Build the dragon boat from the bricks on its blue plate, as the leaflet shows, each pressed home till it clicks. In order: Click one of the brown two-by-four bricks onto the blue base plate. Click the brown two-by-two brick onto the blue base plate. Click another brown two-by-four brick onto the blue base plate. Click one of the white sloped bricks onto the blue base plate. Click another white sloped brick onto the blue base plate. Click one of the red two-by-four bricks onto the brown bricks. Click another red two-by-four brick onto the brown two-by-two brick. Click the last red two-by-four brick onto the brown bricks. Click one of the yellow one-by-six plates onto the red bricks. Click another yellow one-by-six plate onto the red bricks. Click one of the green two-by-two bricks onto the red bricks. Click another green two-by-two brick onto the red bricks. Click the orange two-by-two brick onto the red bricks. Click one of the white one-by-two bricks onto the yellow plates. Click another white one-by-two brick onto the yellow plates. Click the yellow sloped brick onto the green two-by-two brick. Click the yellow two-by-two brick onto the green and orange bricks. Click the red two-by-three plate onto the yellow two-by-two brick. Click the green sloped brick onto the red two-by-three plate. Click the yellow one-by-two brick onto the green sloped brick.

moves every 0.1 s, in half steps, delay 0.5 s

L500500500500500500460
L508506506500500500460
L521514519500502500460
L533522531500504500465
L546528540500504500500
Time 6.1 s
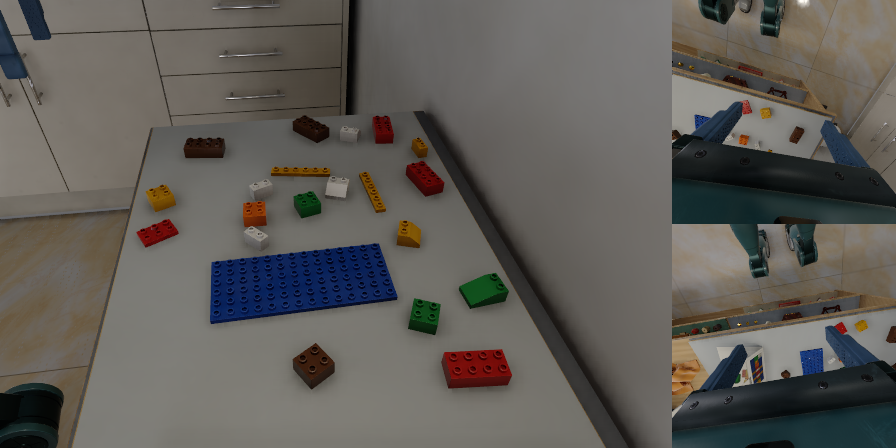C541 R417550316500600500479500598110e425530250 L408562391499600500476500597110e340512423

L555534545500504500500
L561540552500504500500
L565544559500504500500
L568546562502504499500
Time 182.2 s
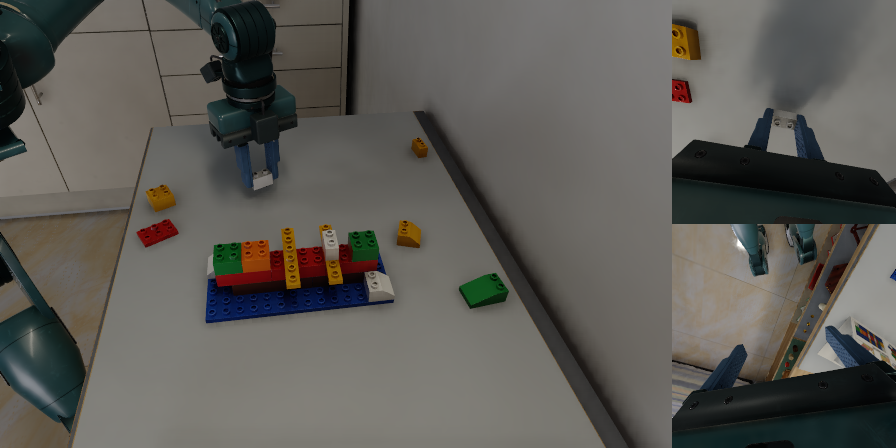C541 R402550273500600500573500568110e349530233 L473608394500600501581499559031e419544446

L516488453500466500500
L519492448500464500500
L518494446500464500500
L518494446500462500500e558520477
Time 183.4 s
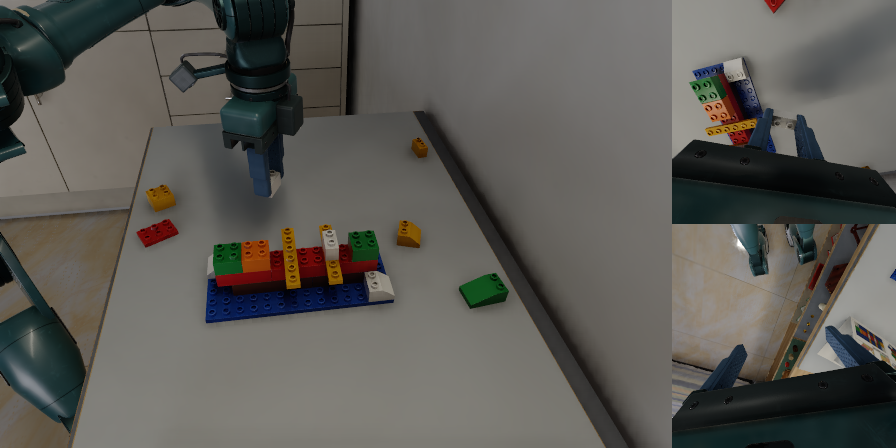C541 R402550273500600500573500568110e349530233 L481595370499600501521499598031e445550435

L514496458499474498500
L513500462499480498500
L510508467500488500500e522518470
L508516474
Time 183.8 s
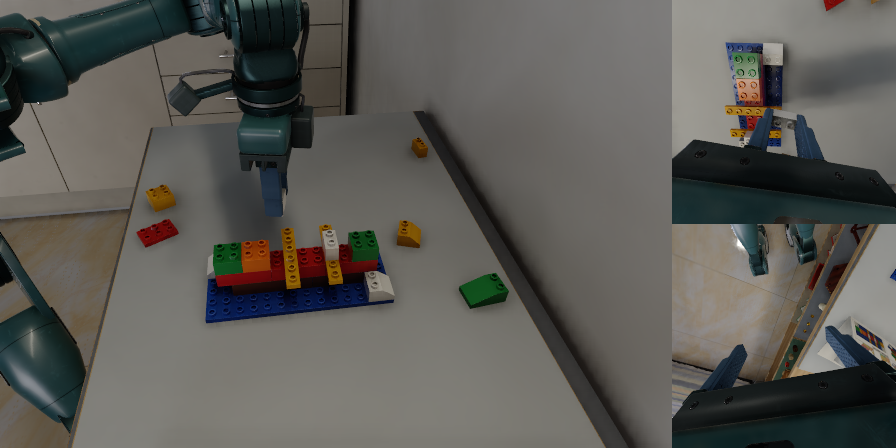C541 R402550273500600500573500568110e349530233 L484594359499600500497500600031e456558426

L504522486
L500524494
L502518499
L502512499
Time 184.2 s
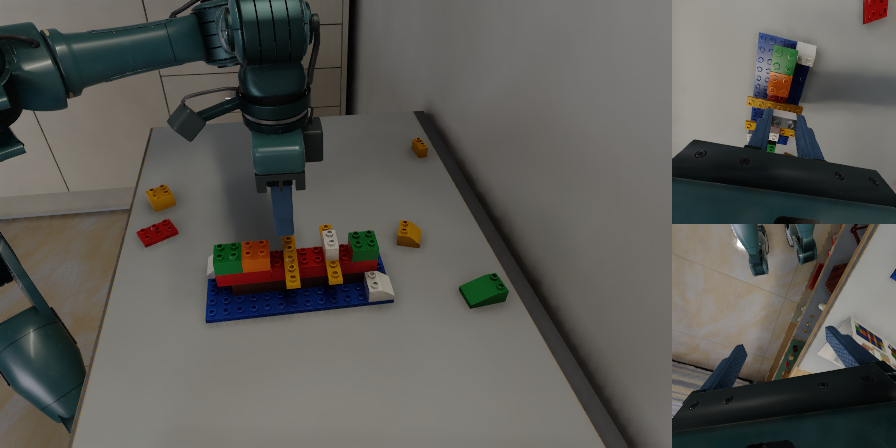C541 R402550273500600500573500568110e349530233 L487594351499600500482500598031e463565417

L501506502
L500504500
L500502500
hold
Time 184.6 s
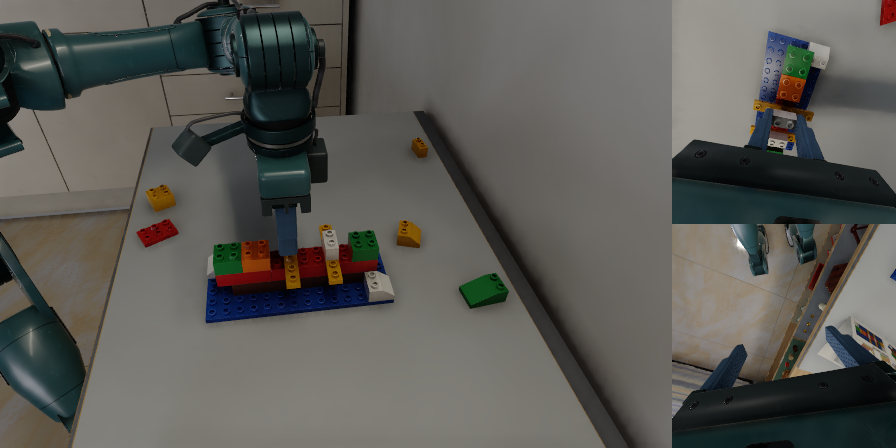C541 R402550273500600500573500568110e349529233 L487598349499600500482500598031e464565416

hold
L500502500
L500504500
L498506501
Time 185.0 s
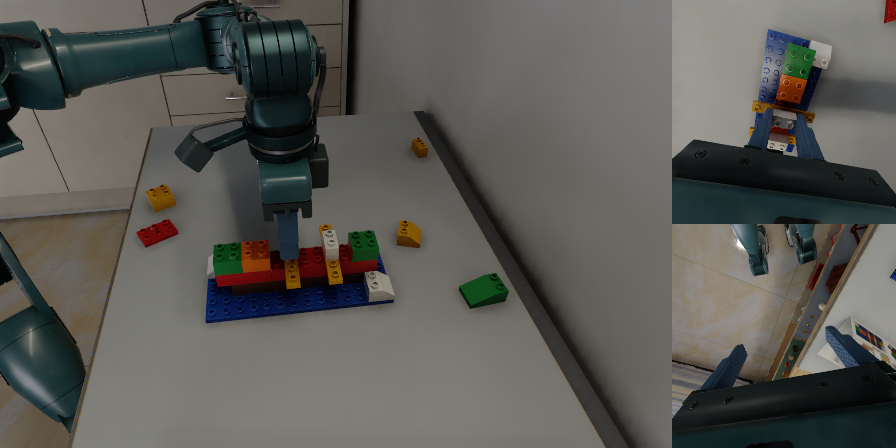C541 R402550273500600500573500568110e349529233 L487599349499600500482500598031e463565417

L498506501
L500506500
L500506500
L500508500
hold
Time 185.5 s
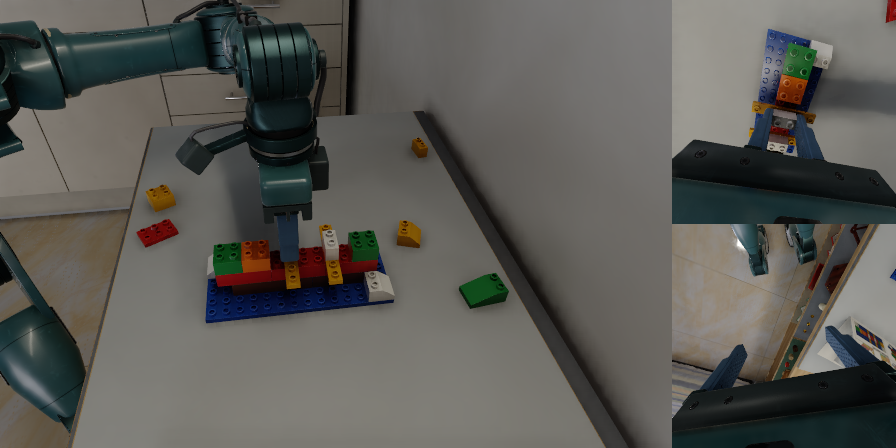C541 R402550273500600500573500568110e349529233 L487600349499600500482500598031e463565417

hold
L500506500
L502504499
L502502499
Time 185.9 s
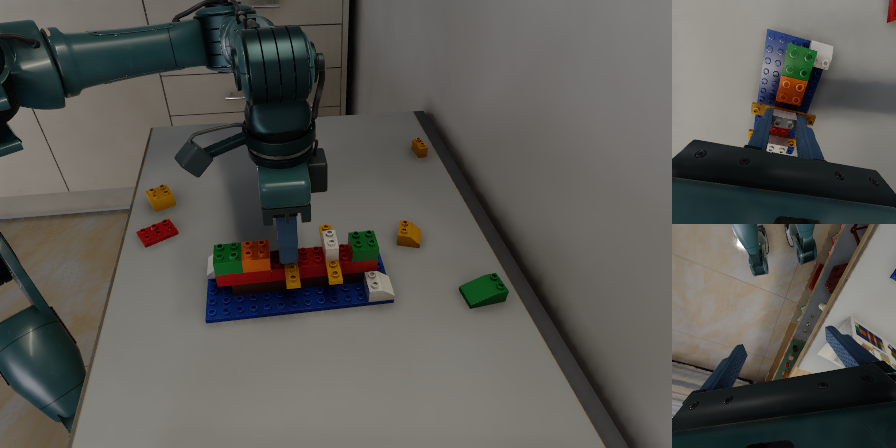C541 R402550273500600500573500568110e349529233 L487601349500600500482500598031e463565417

hold
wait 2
L502504499
L502506499
hold
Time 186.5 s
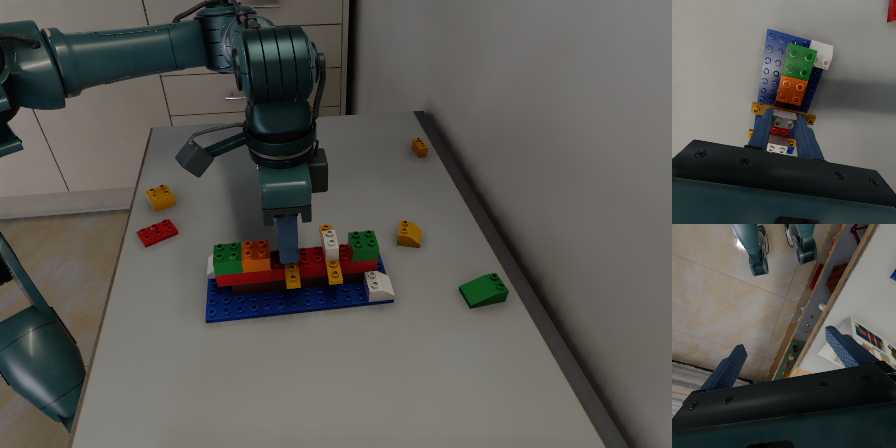C541 R402550273500600500573500568110e349529233 L487601349499600500482500598031e463565417

L499504498
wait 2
L500508500
L502512499
L502512499
L501512497
hold
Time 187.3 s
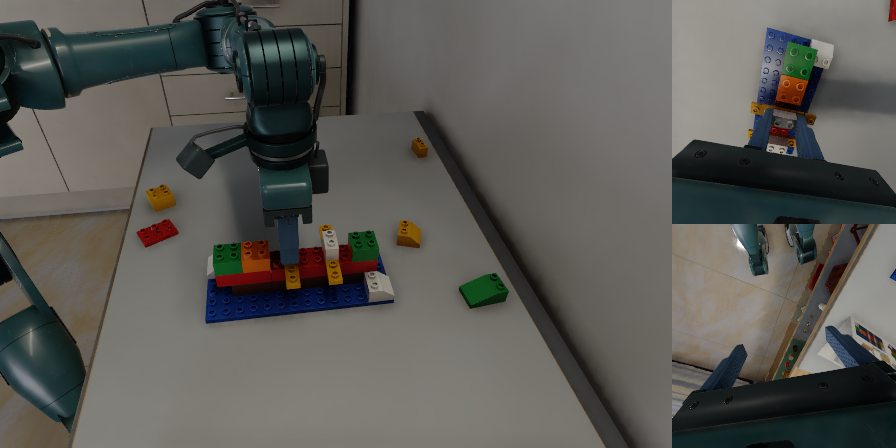C541 R402550273500600500573500568110e349529233 L488601349499600500482500598031e463565417

hold
L500508500
L500504500
L499498498
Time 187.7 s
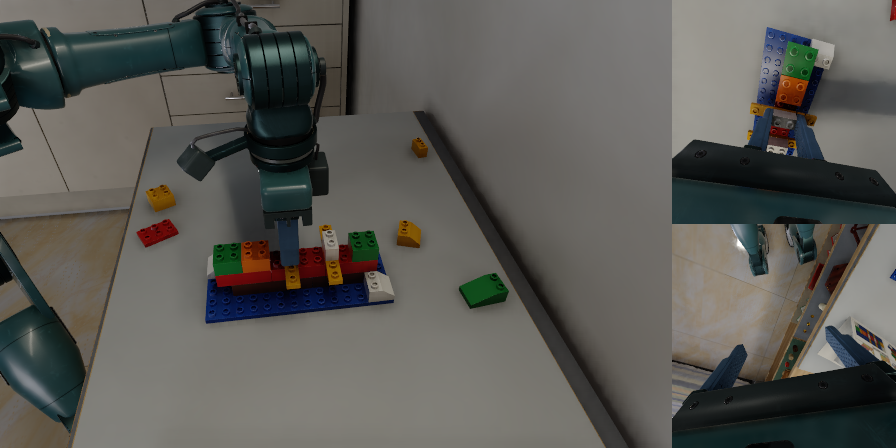C541 R402550274500600500573500568110e349529233 L488602349499600500482500598031e463565417

L501494497
L502492499
L500494500
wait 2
L500502500
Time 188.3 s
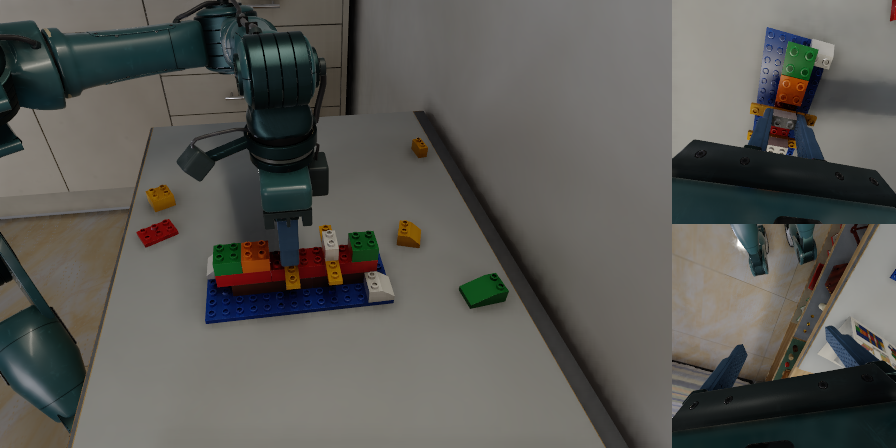C541 R402550273500600500573500568110e349529233 L488602348499600500482500598031e463566417

L498506501500500500521
hold
hold
hold
hold
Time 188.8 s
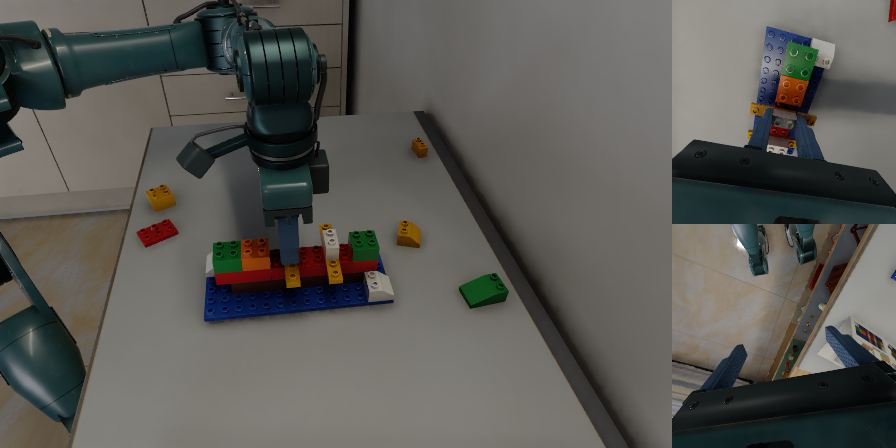C541 R402550273500600500573500568110e349529233 L488601348499600500482500598031e463565417

hold
L500498500
L500486500
L501472502
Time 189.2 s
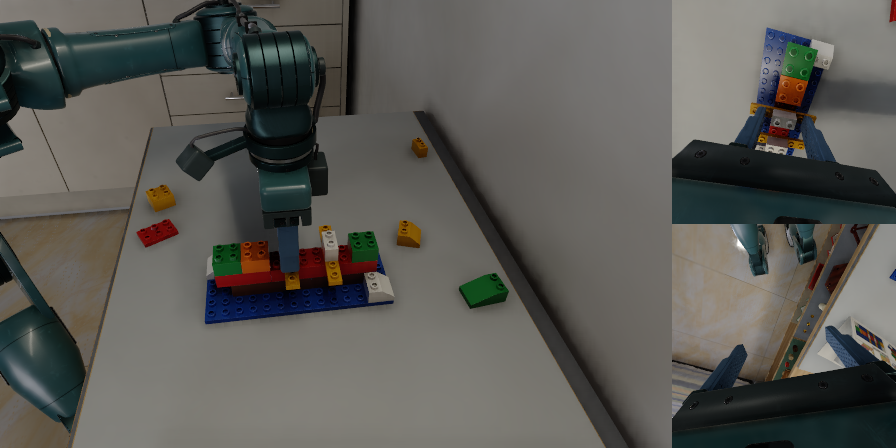C541 R402550273500600500573500568110e349529233 L487602349499600500482500598052e463565417

L501460502
L500456500
L499470498
hold
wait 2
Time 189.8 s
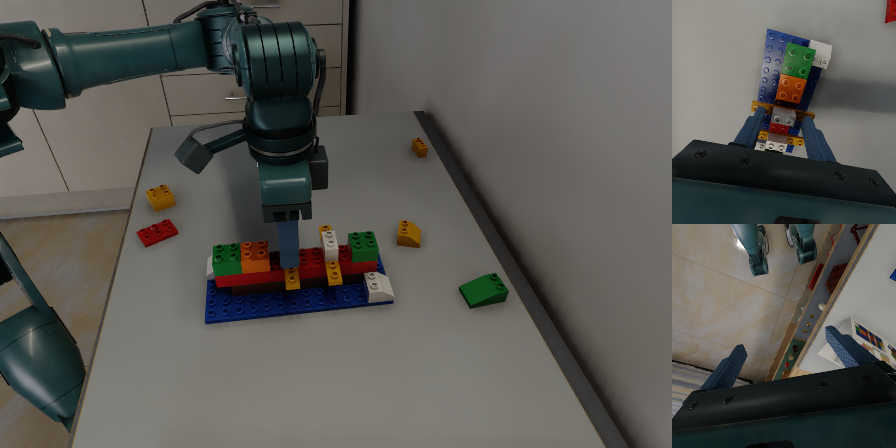C541 R402550273500600500573500568110e349529233 L487598349499600500482500598052e464565416

L520500510500506500503
L541500522500510500500
L557502534500512500500
L567502539500514500500
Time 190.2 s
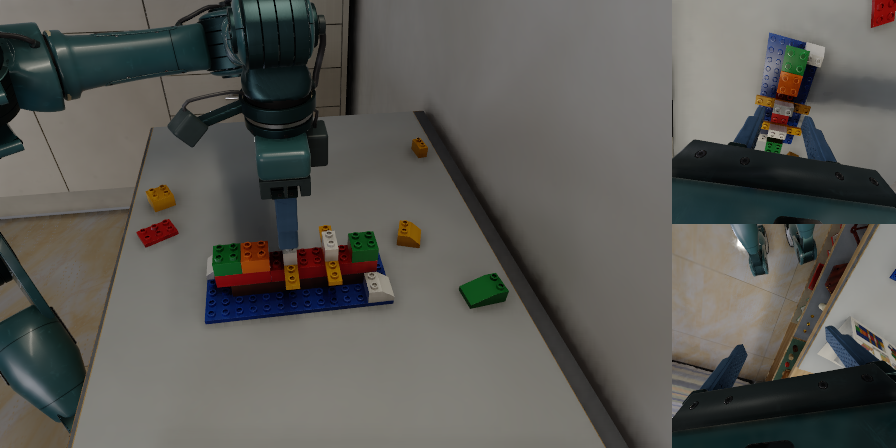C541 R402550273500600500573500568110e349529233 L487593349499600500482500598052e465566414

L578504546499514498500
L586506550501516497500
L591510553502516499500
L588514551500516500500
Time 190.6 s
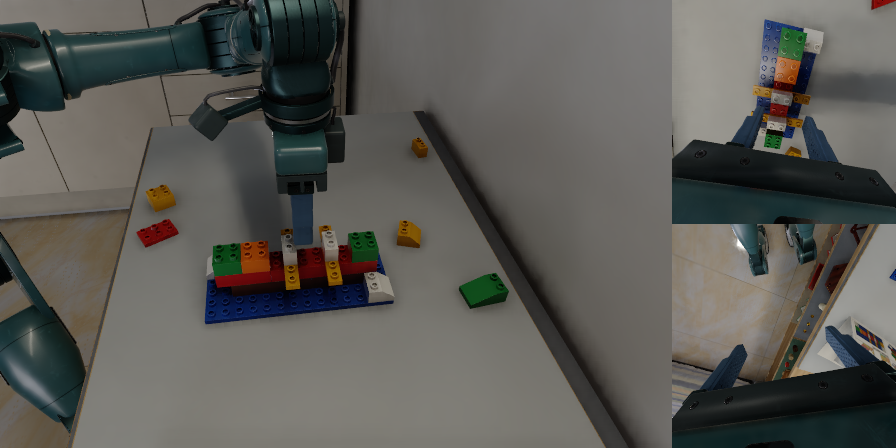C541 R402550273500600500573500568110e349529233 L495593353499600500488500599055e464565415

L577526544499516498500
L561538533501516497500
L540548519502514499500
L521546508502510499500
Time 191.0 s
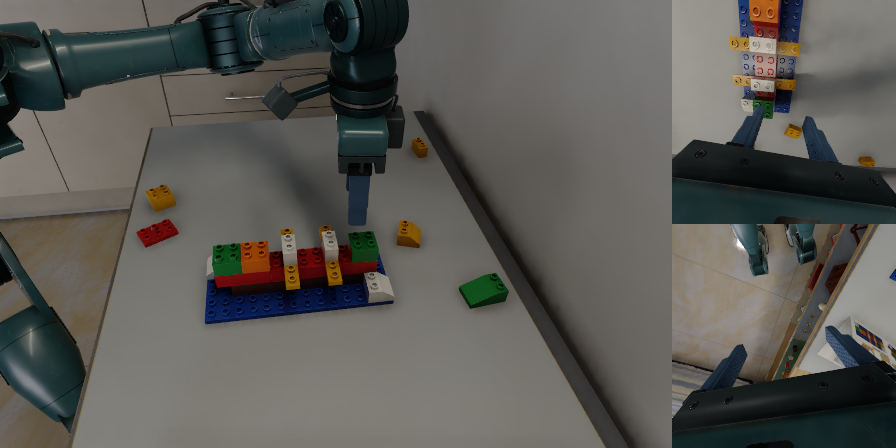C541 R402550273500600500573500568110e349529233 L512594363499600500499500600055e465566414

L509530503501506497500
hold
hold
hold
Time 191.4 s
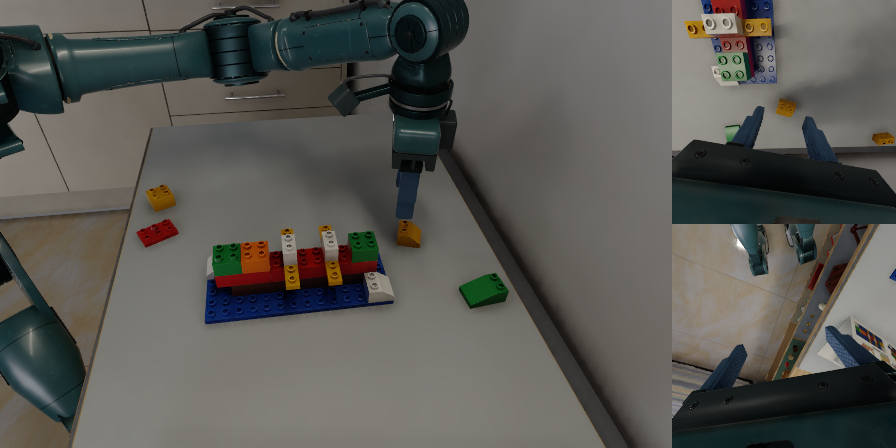C541 R402550273500600500573500568110e349529233 L525601370498600500510500599055e467568411

L497506499
L496514499500502500500
L496522501
L498526501500502500500
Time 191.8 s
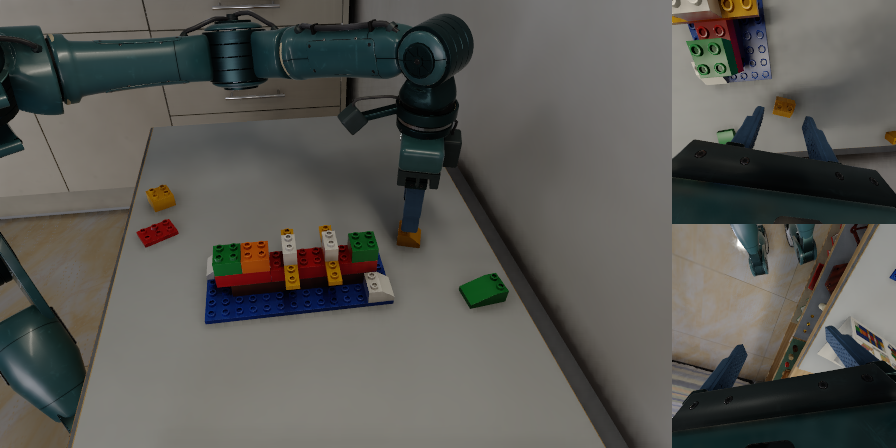C541 R402550273500600500573500568110e349529233 L526605370500600501513499599055e466569411

L498528501
L498528501498502501500
L498526501
L500520500
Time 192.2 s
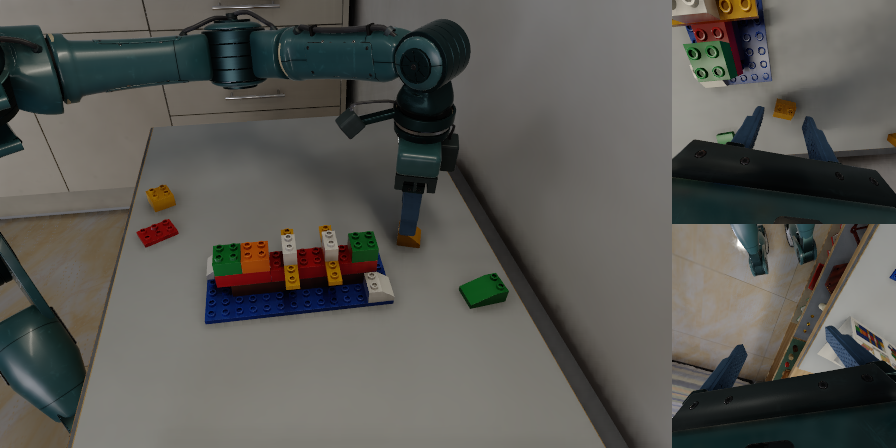C541 R402550273500600500573500568110e349529233 L526608370500600501514499599055e466569412

L502512499
hold
hold
L499498498500500500467
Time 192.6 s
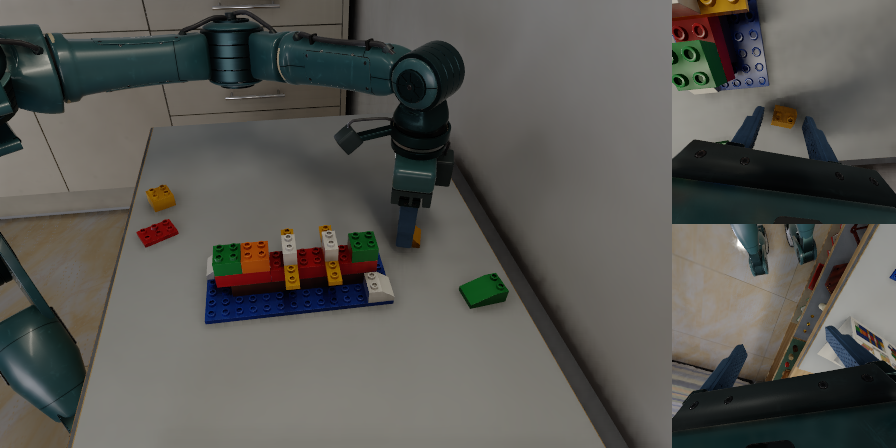C541 R402550273500600500573500568110e349529233 L525613370499600500515500599055e465569414

hold
L500500500
hold
hold
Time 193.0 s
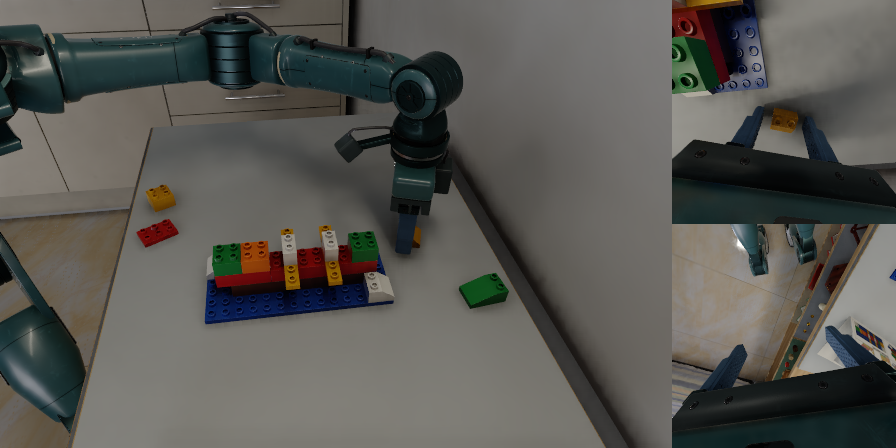C541 R402550273500600500573500568110e349529233 L526615370499600500515500599055e465570414

hold
hold
hold
L500480500500498500500
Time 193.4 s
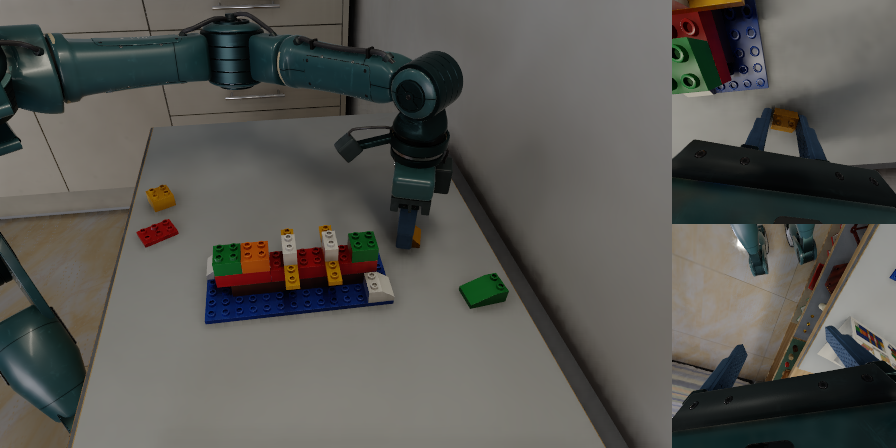C541 R402550273500600500573500568110e349529233 L525615370499600500515500599031e465570414

L500458500500496500500
L499436498500490500500
L499426496502484499500e510490486
L493420492500480500500
L484422484500478500500
L468444460500476500500
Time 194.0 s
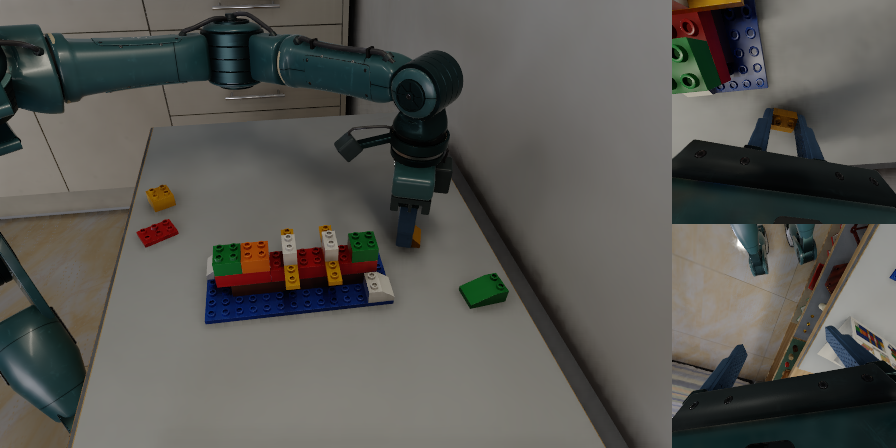C541 R402550273500600500573500568110e349529233 L526612370499600500514500599031e465569413

L455472439501476502500
L452492429501478502500e509502482
L456500436500482500500
L469514455500490500500
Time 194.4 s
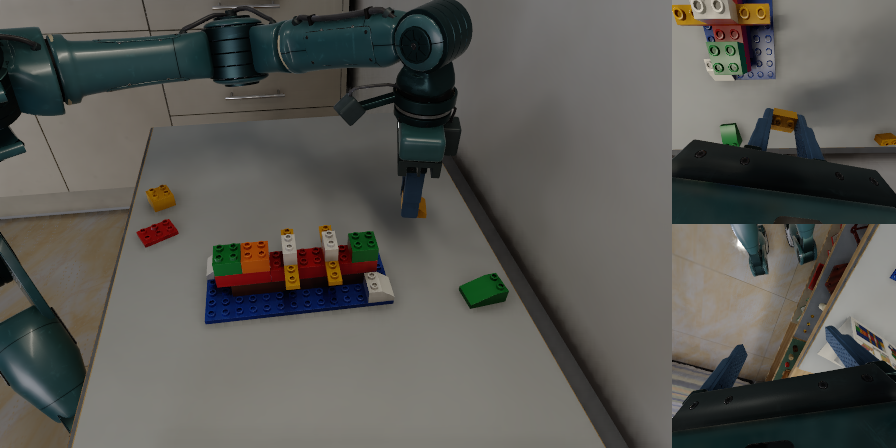C541 R402550273500600500573500568110e349530233 L524597369500600500502500600031e467567410

L481528475
L492528490498498501500
L497518499
L500508500
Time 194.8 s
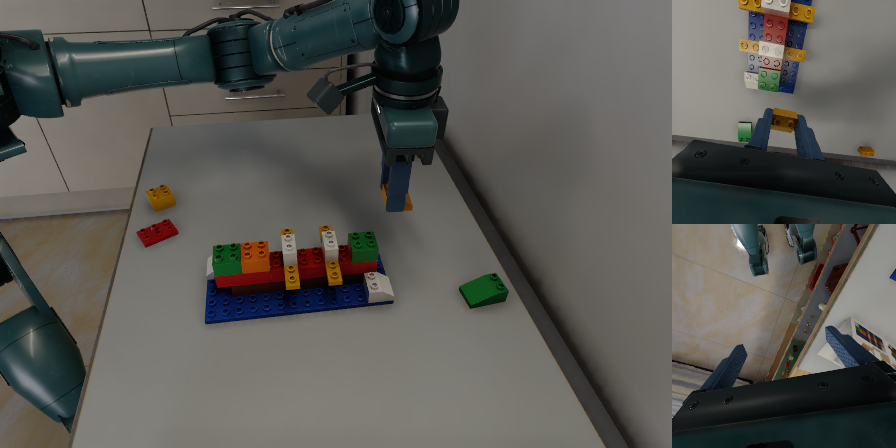C541 R402550273500600500573500568110e349530233 L516591357500600501486499599031e469568406

L500506500
hold
hold
hold
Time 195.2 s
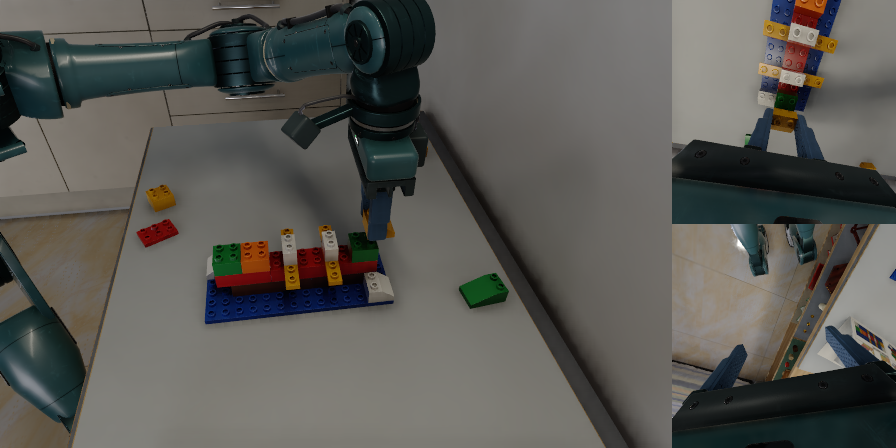C541 R402550273500600500573500568110e349530233 L512596352500600500482500598031e469569407

L499502498
hold
L498504501
L498506501
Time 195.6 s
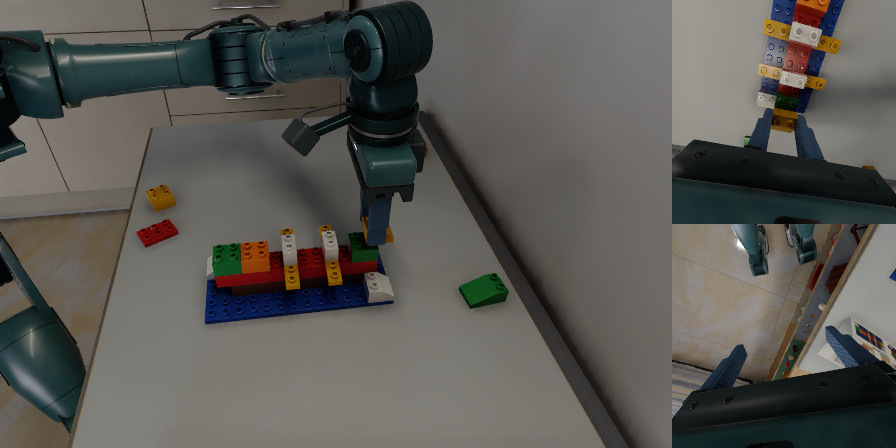C541 R402550273500600500573500568110e349530233 L512597352500600500482500598031e469569407

L500508500
L500510500
hold
hold
hold
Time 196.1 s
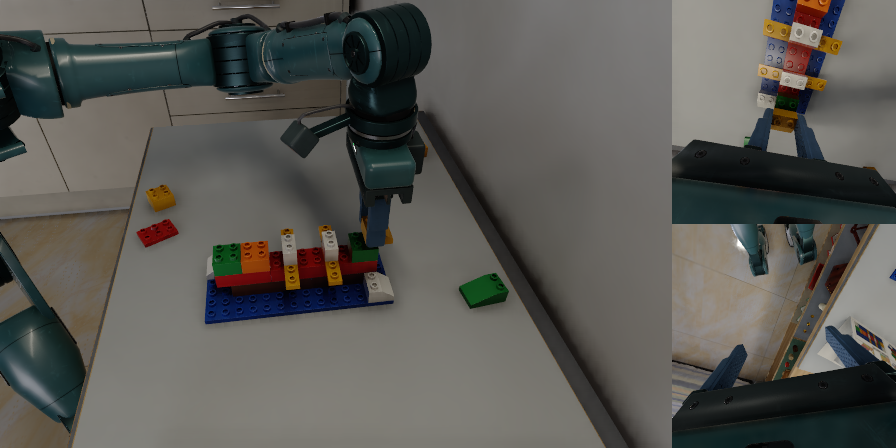C541 R402550273500600500573500568110e349530233 L512597352500600500482500598031e468569408

L500506500
L500510500
L500512500
L500510500
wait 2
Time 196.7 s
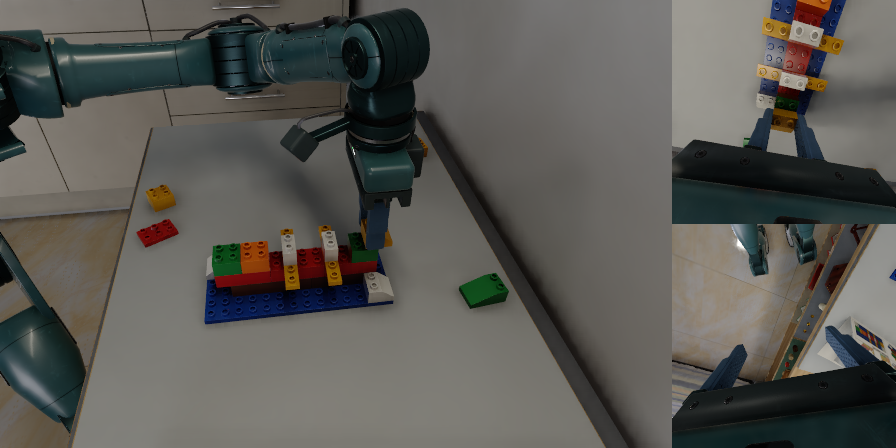C541 R402550273500600500573500568110e349530233 L512598352500600500482500598031e468569408

L498506501
L498502501
L498498501
L500492500
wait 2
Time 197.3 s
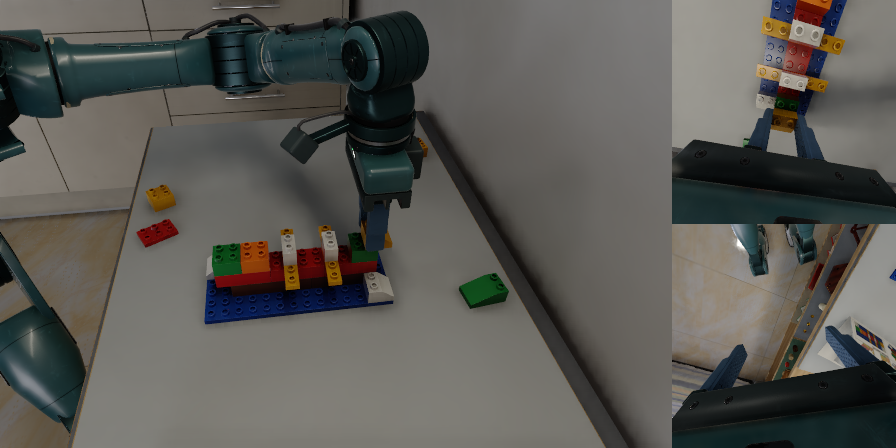C541 R402550273500600500573500568110e349530233 L512599352500600500482500598031e468569408

hold
L500502500
L498506501500500500521
hold
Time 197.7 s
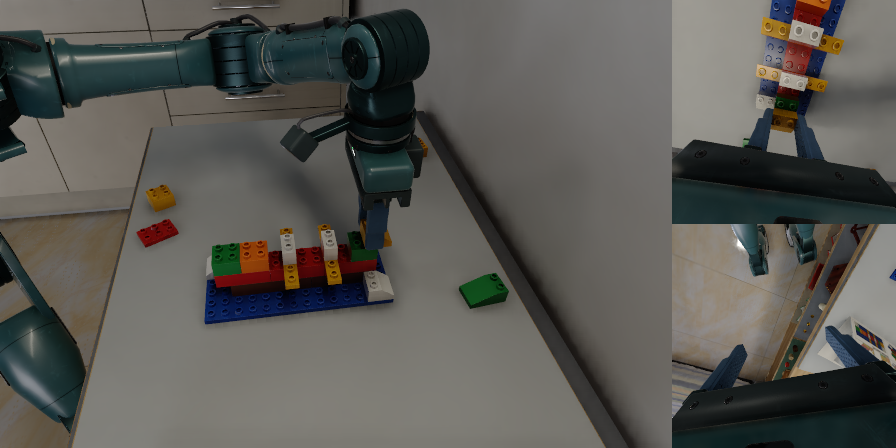C541 R402550273500600500573500568110e349530233 L512598352500600500482500598031e468569408

hold
hold
L502498499
L500486500
L500470500
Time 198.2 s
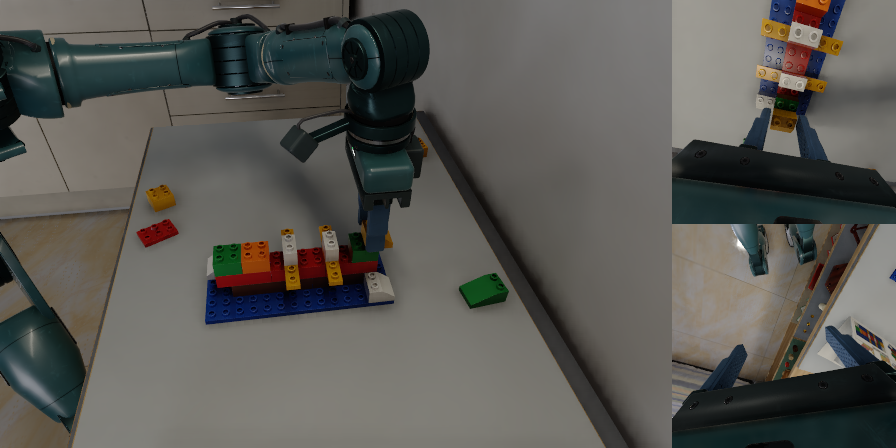C541 R402550273500600500573500568110e349530233 L511599352500600500482500598046e468569408

L498456501e507488489
L500452500e507478489
L500468500
hold
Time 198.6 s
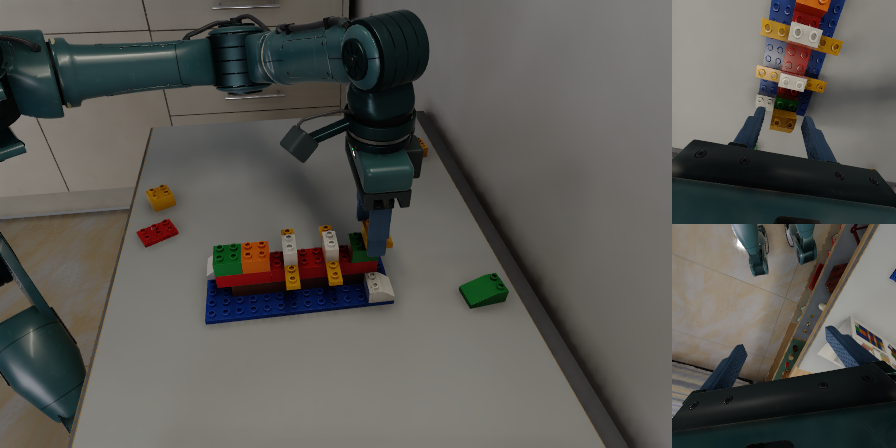C541 R402550273500600500573500568110e349530233 L512598352500600500482500598052e468569408

hold
L500500500
B499499500
B494495500
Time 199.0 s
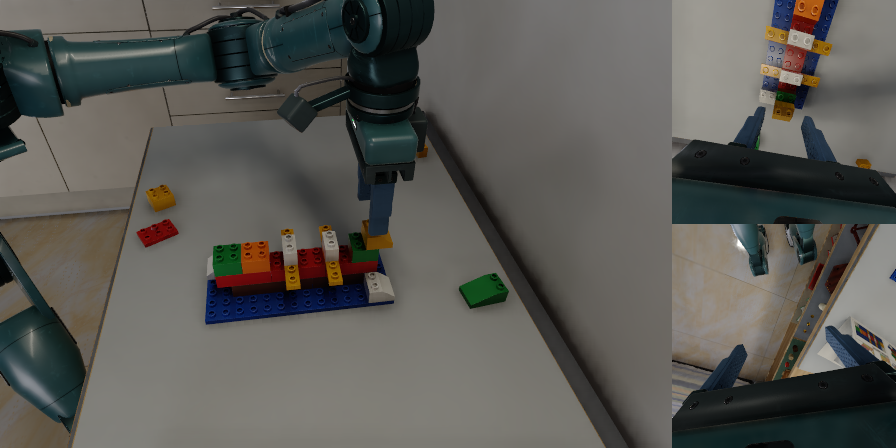C541 R402550273500600500573500568110e349529233 L511589352500600500482500598052e469566406

B485488500
B475480500
L496496501500500500500 B467473500
B462469500
B461469500
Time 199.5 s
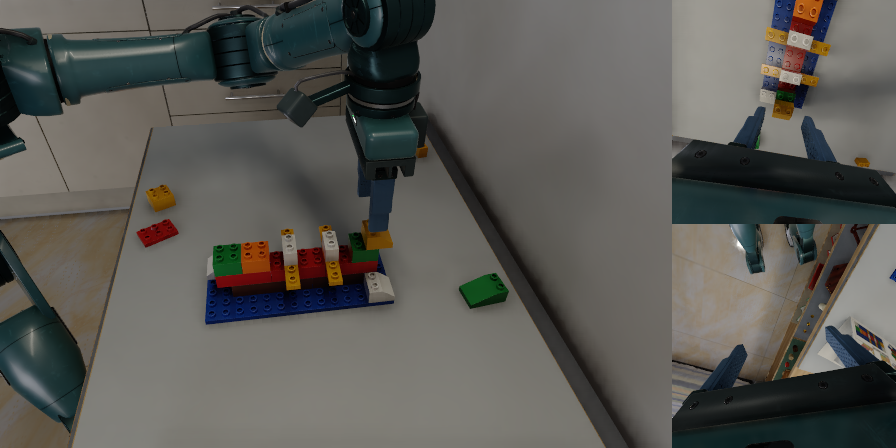C541 R402550273500600500573500568110e348529233 L511589352499600500482500598052e468566406

B464471500
B470475500
B479483499
B489491499
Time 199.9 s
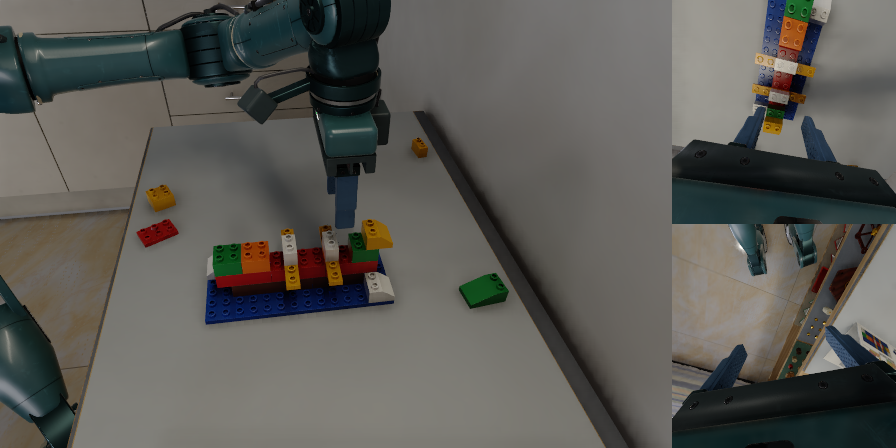C541 R388550275500600500573500568110e332529235 L497589354499600500482500598052e453566408

hold
hold
hold
hold
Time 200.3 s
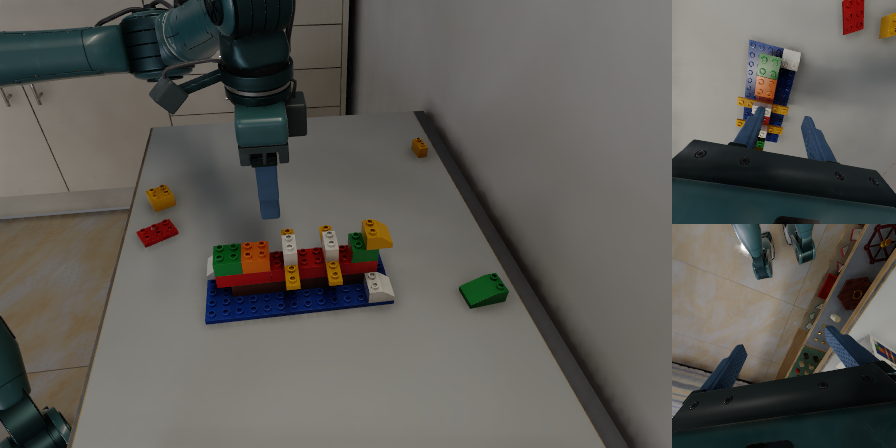C541 R371550278500600500573500568110e318529237 L480589357499600500482500598052e438566410

hold
hold
L487502511500494500500
L469504523500488500500
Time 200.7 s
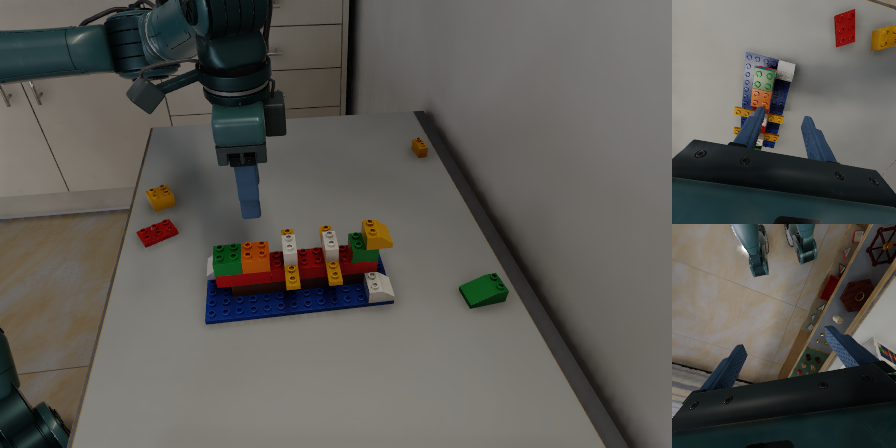C541 R368550278500600500574500568110e314529238 L477589357499600500482500598052e435566410

L455508536500484500500
L445510543500484500500
L436510550500482500500
L431508554500480500500
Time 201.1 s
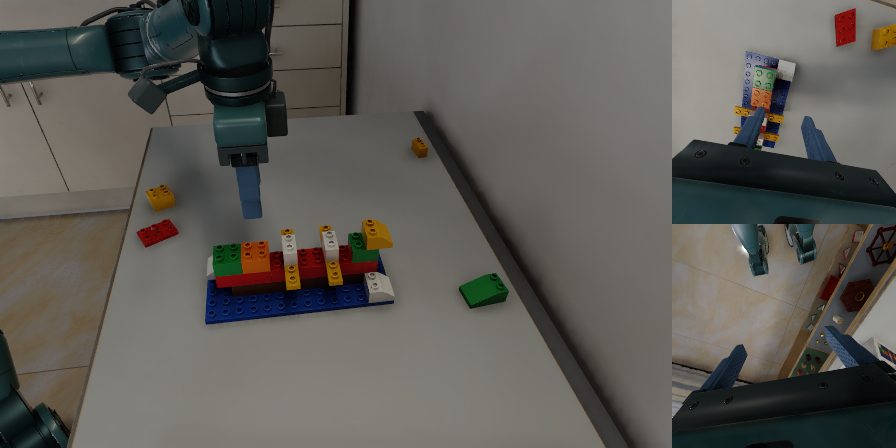C541 R368550278500600500574500568110e314529238 L476589357499600500481500598052e435566412

L426514558501478502500
L424524558499478503500
L427530555499480503500e415454561
L431534552500480500500
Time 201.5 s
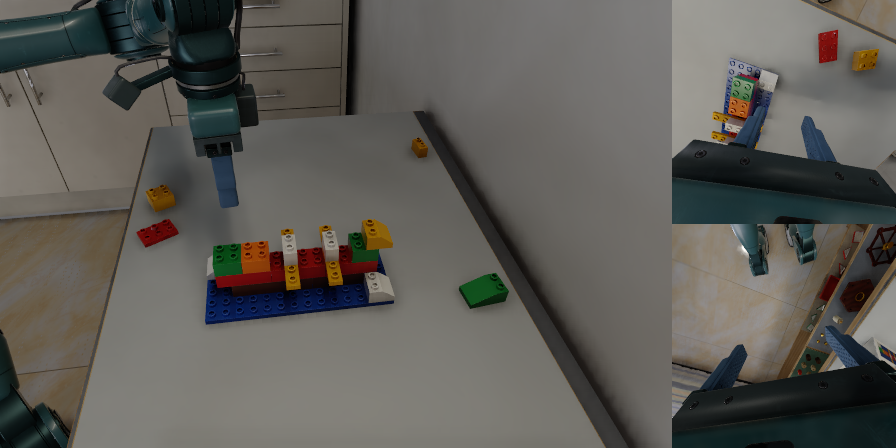C541 R368550278500600500574500568110e314529238 L467591365500600500471500596052e429563421

L437536546500480500500
L443536539501482502500
L455532531499484503500
L468524523498486501500
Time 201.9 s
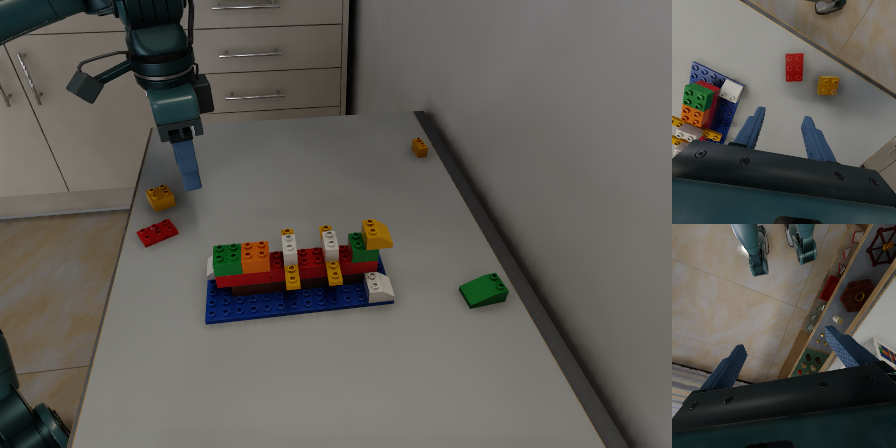C541 R367550278500600500574500568110e314529238 L450596378500600500455500590052e409550440

L481512513500492500500
L493504504
hold
hold
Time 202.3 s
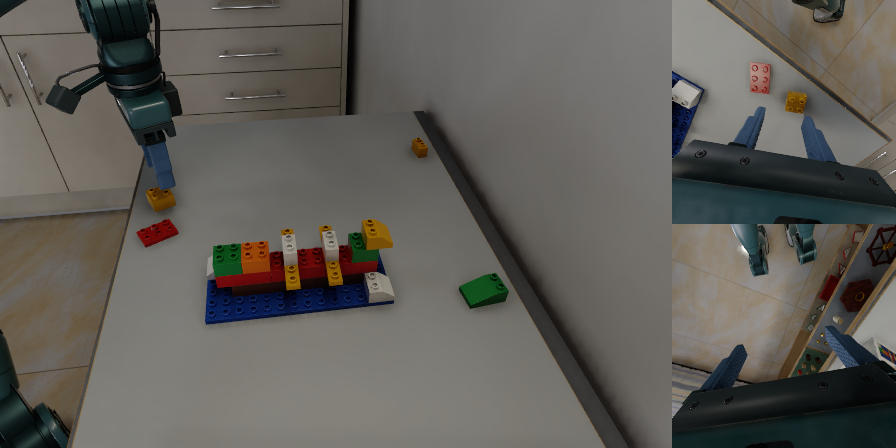C541 R367550278500600500574500568110e314529238 L438603386499600500444500583052e395544447

hold
hold
L502500499
hold
hold
